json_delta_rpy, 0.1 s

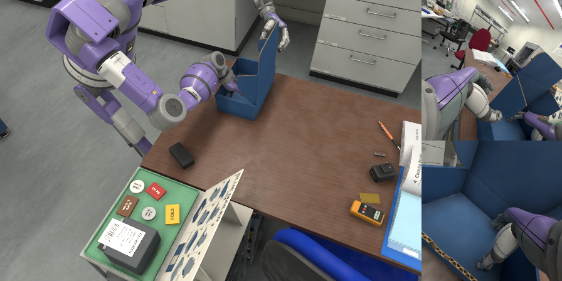R 429 116 757, 2 0 -100, 98 20 2, 84, tips 18 -4 125, 21 95 126, 4 96 125, -13 97 122. L 460 324 893, 3 -91 -41, -100 -4 1, 52, tips 15 -14 124, 21 -81 126, 4 -80 125, -12 -81 122. Base. Camera 768 -765 1771, -29 52 -80, 90 44 -4

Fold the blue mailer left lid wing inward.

{"right": {"position": {"x": 3.4, "y": -8.4, "z": 0.0}, "grip": 0.83}}
